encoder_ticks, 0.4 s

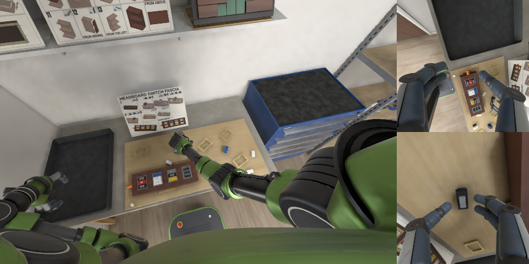R joints -28 18 55 -33 -46 -113, 566 3 57, 2 13 -99, -94 33 3, 41, tips 0 -30 145, 12 28 146, -12 29 146. L joints 59 -6 139 45 -102 121, 336 465 380, 20 14 -97, 93 -33 14, 59, tips 0 39 145, 12 -38 147, -12 -38 146. Torso joints 840. Base. Head -14 59. Camera 99 -15 1010, 50 -12 -86, -24 -97 0
1733,2250,2679,1675,1529,765,41,0,-30,145,12,28,146,-12,29,146,2715,1974,3627,2564,886,3424,59,0,39,145,12,-38,147,-12,-38,146,840,0,0,2048,1890,2719

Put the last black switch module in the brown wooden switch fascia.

1733,2265,2628,1655,1560,794,41,0,-30,145,12,29,146,-12,29,146,2715,1974,3627,2564,886,3424,59,0,39,146,12,-38,147,-12,-38,147,840,0,0,2048,1892,2719
